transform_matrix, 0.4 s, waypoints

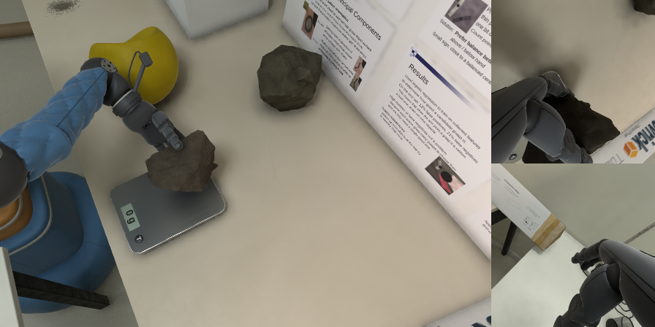R 498 21 273, 0 0 -100, 100 0 0, 96, tips 17 -13 122, 29 106 123, 6 107 125, -18 107 121. L 353 609 114, 97 26 2, 3 -21 98, 95, tips 13 -1 125, 29 -107 123, 6 -118 119, -19 -122 113. Camera 711 561 720, -40 21 -89, 48 88 -1
right matrix: 0.000 1.000 -0.002 0.498 1.000 0.000 -0.002 0.021 -0.002 -0.002 -1.000 0.273; gripper: 0.096; thumb: 0.017 -0.013 0.122; index: 0.029 0.106 0.123; middle: 0.006 0.107 0.125; ring: -0.018 0.107 0.121
left matrix: -0.254 0.034 0.967 0.353 0.943 -0.214 0.256 0.609 0.216 0.976 0.023 0.114; gripper: 0.095; thumb: 0.013 -0.001 0.125; index: 0.029 -0.107 0.123; middle: 0.006 -0.118 0.119; ring: -0.019 -0.122 0.113

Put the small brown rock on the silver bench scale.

right matrix: 0.000 1.000 -0.001 0.497 1.000 0.000 -0.001 0.021 -0.001 -0.001 -1.000 0.273
left matrix: -0.041 0.096 0.995 0.364 0.934 -0.349 0.072 0.603 0.354 0.932 -0.075 0.118; gripper: 0.080; thumb: 0.018 -0.022 0.126; index: 0.028 -0.087 0.128; middle: 0.005 -0.104 0.123; ring: -0.019 -0.114 0.117
